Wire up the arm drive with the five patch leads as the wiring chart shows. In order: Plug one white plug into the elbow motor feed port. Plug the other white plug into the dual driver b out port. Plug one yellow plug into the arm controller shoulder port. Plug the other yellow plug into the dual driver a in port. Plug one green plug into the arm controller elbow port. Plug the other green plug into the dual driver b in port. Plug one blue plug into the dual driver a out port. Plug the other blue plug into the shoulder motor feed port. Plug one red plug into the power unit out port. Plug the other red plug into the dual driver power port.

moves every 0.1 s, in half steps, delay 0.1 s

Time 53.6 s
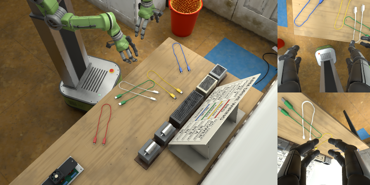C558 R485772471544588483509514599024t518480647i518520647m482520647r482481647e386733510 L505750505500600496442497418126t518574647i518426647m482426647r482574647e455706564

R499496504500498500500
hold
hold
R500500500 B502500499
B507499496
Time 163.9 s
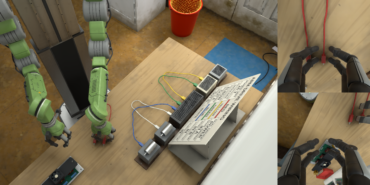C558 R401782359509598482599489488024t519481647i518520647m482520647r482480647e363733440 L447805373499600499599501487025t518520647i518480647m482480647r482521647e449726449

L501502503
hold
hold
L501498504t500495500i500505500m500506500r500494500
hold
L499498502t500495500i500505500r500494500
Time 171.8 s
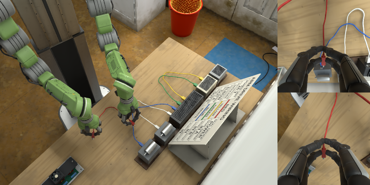C558 R436786375502600502600498507000t519498647i518507647m482511646r482489646e377732425 L481778386502598482582509557000t518502646i518493648m482489646r482511646e455731469

R549438556492440504500 L549476581527508502500
R557464559501452511500 L546494572530504504500
R550486548504470512500 L535502554523502501500
R530496529506486508500 L520502534515502501500
R508498513503496503500
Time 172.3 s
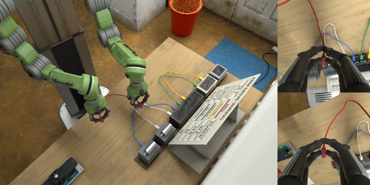C558 R447771387501600499586500551000t519498647i518507647m482511646r482489646e382728426 L491771405500600496585502553000t518502646i518493648m482489646r482511646e457730473

L499498504503500499500
L495498503
hold
hold
hold
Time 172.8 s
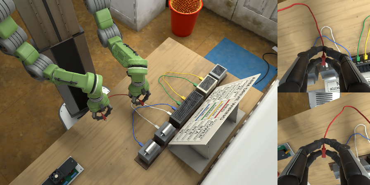C558 R448771389500600500585500552000t519498647i518507647m482511646r482489646e383728425 L492771407500600500585500552000t518502646i518493648m482489646r482511646e457729472

R501502498 L500502500
hold
hold
hold
B501502501
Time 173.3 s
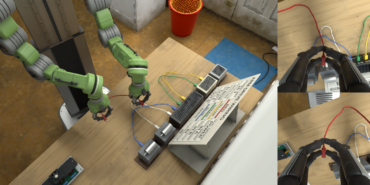C558 R448772388500600500585500552000t519498647i518507647m482511646r482489646e383728425 L492772407500600500585500552000t518502646i518493648m482489646r482511646e457729472

B503508505
B507517511
B511528518
B514539525
B517548531
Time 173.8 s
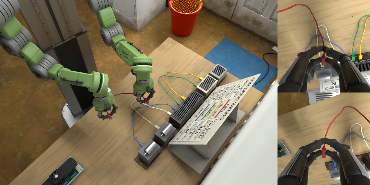C558 R460771392501600500583499556000t519498647i518507647m482511646r482489646e399728427 L503771412500600500583500556000t518502646i518493648m482489646r482511646e470729478

B519553534
B520556536
B520557537
B520556537
L494496500 B519554535
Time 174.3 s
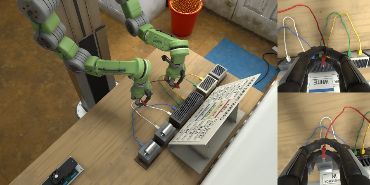C558 R499772408500600500576500565000t519498647i518507647m482511646r482489646e428728434 L540772433499600500576501565000t518502646i518493648m482489646r482511646e494729492

B517548531
B514540526
B511531520
B508521513
B504509506
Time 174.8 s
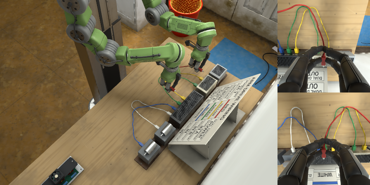C558 R533772427499600500568501574000t519498647i518507647m482511646r482489646e460728445 L571772457499600499568501574000t518502646i518493648m482489646r482511646e519729510

hold
hold
hold
hold
hold
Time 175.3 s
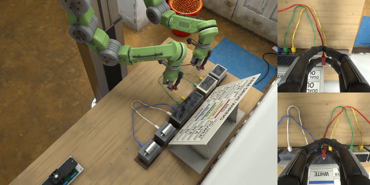C558 R533771427500600500567500574000t519498647i518507647m482511646r482489646e461728445 L570771457500600500567500574000t518502646i518493648m482489646r482511646e519729511

hold
hold
hold
hold
hold
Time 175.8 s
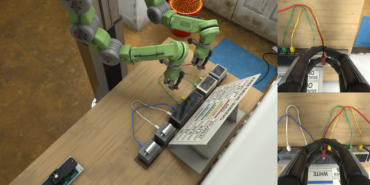C558 R534772427500600500567500574000t519498647i518507647m482511646r482489646e461728445 L571772457500600500567501574000t518502646i518493648m482489646r482511646e519729511

hold
hold
hold
hold
hold
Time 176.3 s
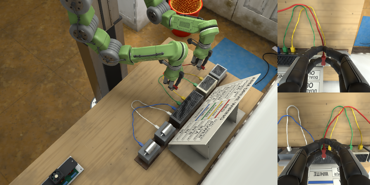C558 R534772427500600500567500574000t519498647i518507647m482511646r482489646e461728445 L571772457500600500567500574000t518502646i518493648m482489646r482511646e519729511

R510512514504500501500 L506510521504500499500
R524530529505498504500 L517526545507498498500
R537548542504498499500 L528546568503498497500
R546562547502500494500 L535560579499500496500
R548570541501500498500 L539572574499500502500
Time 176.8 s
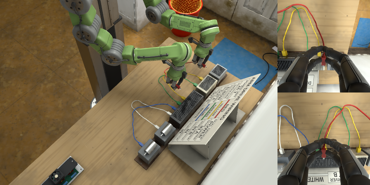C558 R540780434499600503567499574000t519498647i518507647m482511646r482489646e466729446 L576779468501600502567498574000t518502646i518493648m482489646r482511646e516732516

R544572525499500504500 L541574555501500509500
R535560503 L533562521
R523542489 L523546495
R508520488 L508522488
hold
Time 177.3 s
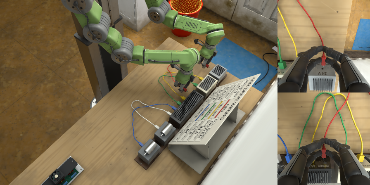C558 R549795437496600502567501574000t519498647i518507647m482511646r482489646e475727446 L584795476496600503567500574000t518502646i518493648m482489646r482511646e521732515

R496498501501500498500 L496496501
hold
hold
hold
hold
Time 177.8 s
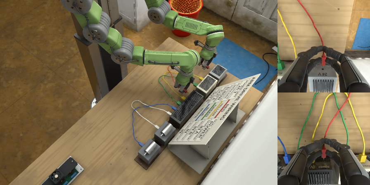C558 R549796437497600503567500574000t519498647i518507647m482511646r482489646e475727445 L584796476497600503567500574000t518502646i518493648m482489646r482511646e521732515

hold
L499498497
R500500494502498501500 L502500492501504503500
R506504487503496503500 L508504488503508503500
R509504486503496503500 L510504489
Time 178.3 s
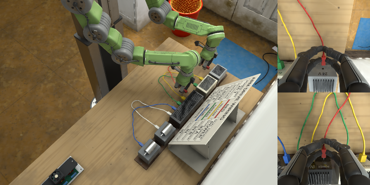C558 R550796436497600504566500575000t519498647i518507647m482511646r482489646e477726444 L585796475496600504568500573000t518502646i518493648m482489646r482511646e523732513

R508500490500498500500 L509500490
R507500492496500494500 L507500492497500495500
R507498492492500491500 L507498492492500491500
R508498490 L510496489
R513498487497500497500 L515496486
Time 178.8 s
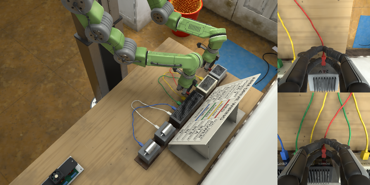C558 R552797434498600502565500576000t519498647i518507647m482511646r482489646e477726444 L588797473498600502569500572000t518502646i518493648m482489646r482511646e524732513

R516498482 L518496483
R519496481r500544467 L519496481
L518496483
hold
R506498494 L509496492
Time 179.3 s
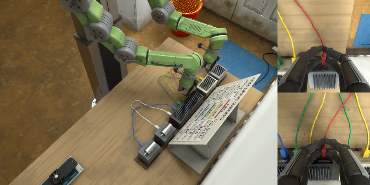C558 R554797432499600501565500576000t519498647i518507647m482511646r482489646e480725443 L589797472498600502569500572000t518502646i518493648m482489646r482511646e526731511

R501498496 L504498495
R497498501 L501498498
R495498503 L497498501
R493498502 L497498501
hold
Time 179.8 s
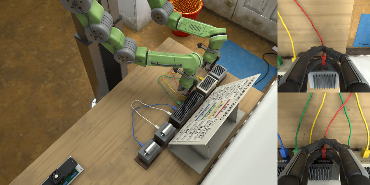C558 R554797432499600501565500576000t519498647i518507647m482511646r482489646e478726444 L589797472499600501569500572000t518502646i518493648m482489646r482511646e524732512

hold
L496498501
hold
hold
hold
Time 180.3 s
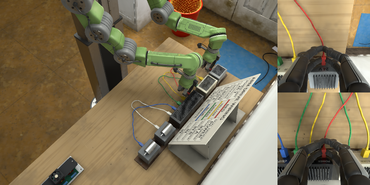C558 R553797432499600500565500576000t519498647i518507647m482511646r482489646e478726444 L589797472499600501569500572000t518502646i518493648m482489646r482511646e524732513

Rt500531477i500455464m500457468r500542469 L497498501500500500500t501470478i500545463m500543469r500457469
Rt500516488i500471481m500471483r500528484 Lt500484488i500530479m500529483r500471483
Rt500494497i500498495m500496496r500505497 Lt500506498i500502495m500505497r500496497
Rt499483500i500513499m500509500r500492501 Lt500518501i500488499m500492501r500509501
Ri500517501m500510501r500490501 Li500485500m500491501r500510501
Rt500489502i500517502m500509501r500490501 Li500485502m500490501r500510501
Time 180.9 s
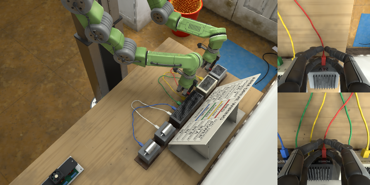C558 R553797433499600500565500576014t518484646i518514645m482517646r482484646e477726444 L588797472499600501569500572014t518516646i518486646m482484646r482517646e524732513

Ri500507501m500504501r500495501 Li500493500m500495500r500504500
Ri500501500r500496500 L498498499i500499500m500499500
Ri500498500m500499500 Lr500499500
Rr500496501
Lr500499500
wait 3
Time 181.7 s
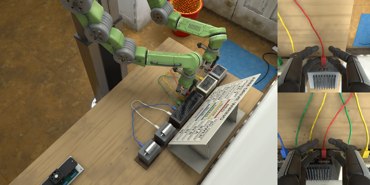C558 R553797433499600500565500576024t519480647i518520646m482520647r482481646e477726444 L588797472499600501569500572024t518520647i518480646m482480647r482520647e524732513

hold
Rr500496502 L496494499
Rr500495502 L495488496
hold
L496496499
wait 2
R495474503501500498500r500495501 L495476503499500497500
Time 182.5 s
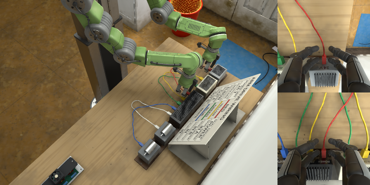C558 R553796433499600500565500576024t519480647i518520646m482520647r482481647e477726444 L588795472499600501569500572024t518520647i518480646m482480647r482520647e524731513

R490450505500500494500 L494452506496500494500
R480440508497500482500r500500499 L486442512490500484500
R465442510497500472500r500503499 L476440522483500474500
R444438509496498473500 L465432535482500471500
R428434508497498482500 L460430546488500479500
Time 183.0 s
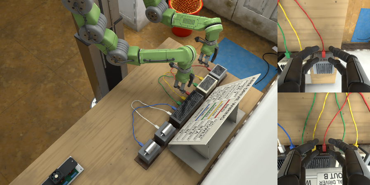C558 R548784434514599499564492576024t519480647i518520646m482520647r482478647e460731447 L585782475513599492569496572024t518520647i518480646m482480647r482520647e510733522

R419436509 L465442541499500497500
R418442507501500504500 L474458534510500514500
R436456504502500520500 L482466528515500524500
R457470503503500530500 L484468524515500526500
R473480504504502527500 L487474519512500521500
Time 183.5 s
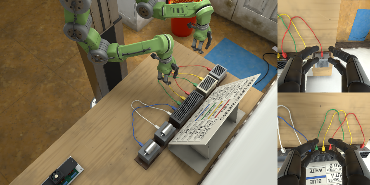C558 R529769436515599498564492576024t519480647i518520646m482520647r482479647e448731449 L577769484511599494569497572024t518520647i518480646m482480647r482520647e507731523

R482486505503502518500 L489482513508500513500
R488492504501500511500 L491490508
hold
R496498501
hold
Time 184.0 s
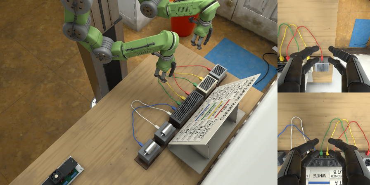C558 R525766437500600500565500576024t519480647i518520646m482520647r482479647e452728448 L575765488500600500569500572024t518520647i518480646m482480647r482520647e511728522

hold
hold
L499500502
L499502502
L497502501
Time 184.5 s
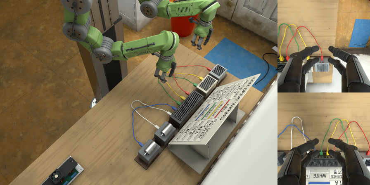C558 R525766437500600500565500576024t519480647i518520646m482520647r482479647e452728448 L576766487500600500570500572024t518520647i518480646m482480647r482520647e511728521

hold
L497500501
hold
hold
hold
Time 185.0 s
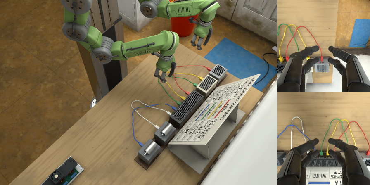C558 R525766437500600500565500576024t519480647i518520646m482520647r482479647e452728448 L575766488500600500569500572024t518520647i518480646m482480647r482520647e511728522

hold
hold
hold
hold
hold
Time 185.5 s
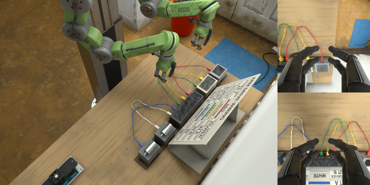C558 R525766437500600500565500576024t519480647i518520646m482520647r482479647e452728448 L575766488500600500569500572024t518520647i518480646m482480647r482520647e511728522

done
